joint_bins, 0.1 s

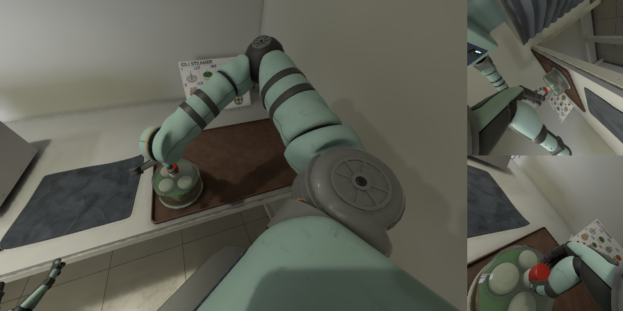R joints 99 54 -100 125 85 -93 145, 429 -131 1141, -1 1 -100, 95 -31 -1, 30, tips 14 19 104, 18 61 106, 3 62 105. L joints -8 75 -15 127 -36 26 0, 370 225 1140, 90 -38 -21, 39 92 0, 81, tips 13 10 103, 18 -89 104, 3 -90 105. Torso joints 416. Base. Head -44 47. Camera 54 -53 1549, 49 -48 -73, -69 -72 1

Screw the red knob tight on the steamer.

132 122 124 123 140 122 146 100 128 128 128 128 129 128 128 128 128 128 128 128 128 128 128 128 255 128 128 128 128 128 128 128 128 128 128 128 128 128 128 128
